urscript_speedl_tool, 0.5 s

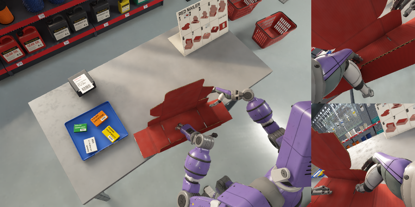R 380 1170 590, -75 47 -46, -50 6 86, 52, tips 15 13 124, 21 81 125, 4 80 125, -12 81 122. L 247 1218 392, -1 100 0, 54 0 -84, 96, tips 16 8 122, 21 -106 124, 4 -107 125, -13 -107 122. Base. Camera 1235, 5 90 43, 100 -6 0

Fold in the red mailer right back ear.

speedl(in_tool([-0.037, -0.003, 0.019, 0.01, -0.11, 0.01]), a=5) # right
rq_move(117) # right
set_thumb([0.000, 0.000, 0.000]) # right
set_index([0.000, 0.000, 0.000]) # right
set_middle([0.000, 0.000, 0.000]) # right
set_ring([0.000, 0.000, 0.000]) # right
speedl(in_tool([0.000, 0.000, 0.000, 0.00, 0.00, 0.00]), a=5) # left
rq_move(0) # left
set_thumb([0.000, 0.000, 0.000]) # left
set_index([0.000, 0.000, 0.000]) # left
set_middle([0.000, 0.000, 0.000]) # left
set_ring([0.000, 0.000, 0.000]) # left
set_base([0.000, 0.000, 0.000])
